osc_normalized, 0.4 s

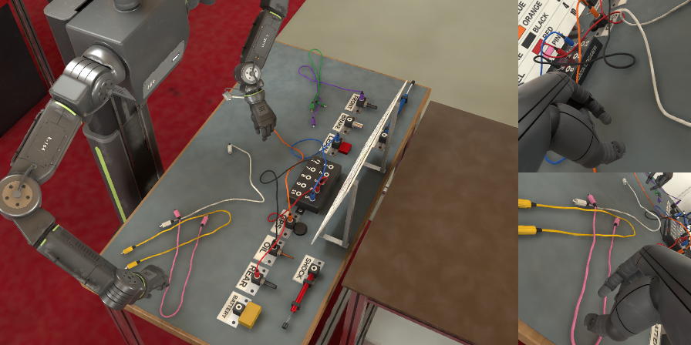R 319 -442 79, 1 -1 -100, -2 100 -1, 12, tips 13 22 104, 13 56 105, 5 37 63, -9 34 55, -18 33 50. L 316 166 58, 0 0 -100, -84 54 0, 13, tips 13 -21 105, 13 -57 105, 5 -37 62, -9 -34 55, -18 -34 49. Base. Camera 900 -897 1381, -31 55 -78, 89 46 -3

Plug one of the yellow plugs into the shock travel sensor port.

[-0.272, 0.160, 0.047, 0.004, 0.002, 0.432, 0.69, 0.000, 0.000, 0.000, 0.000, 0.000, 0.000, 0.000, 0.000, 0.000, 0.000, 0.000, 0.000, 0.000, 0.000, 0.000, 0.156, 0.270, 0.051, -0.008, -0.005, 0.435, 0.69, 0.000, 0.000, 0.000, 0.000, 0.000, 0.000, 0.000, 0.000, 0.000, 0.000, 0.000, 0.000, 0.002, 0.003, 0.007, 0.000, 0.000, 0.000]
